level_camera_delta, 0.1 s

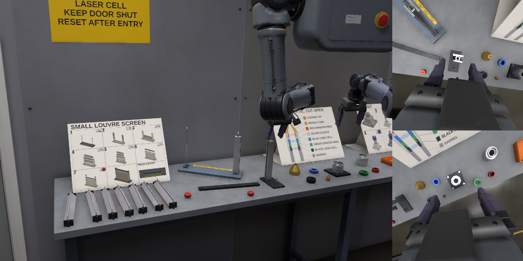R 724 376 1590, 0 96 28, 99 -4 14, 94. L 356 418 1493, -13 93 35, 93 0 36, 58. Base. Camera 643, 1 26 97, 100 -2 0

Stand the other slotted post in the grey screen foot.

L499504501500500500500
